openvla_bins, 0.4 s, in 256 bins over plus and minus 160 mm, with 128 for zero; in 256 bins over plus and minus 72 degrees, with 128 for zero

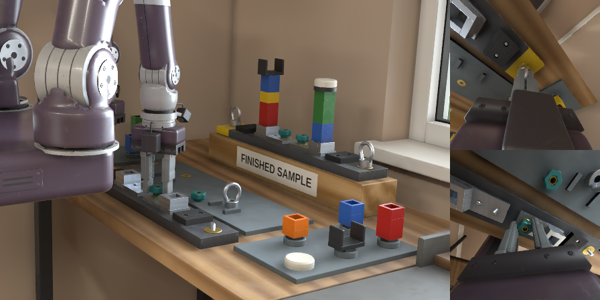R -132 72 1474, -3 97 22, 95 10 -31, 31. L -278 8 1687, -4 98 22, -93 -11 35, 8. Base. Camera 448, 4 -97 -22

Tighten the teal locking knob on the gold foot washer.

128 128 128 126 203 144 0 128 128 128 128 128 128 112 128 128 128
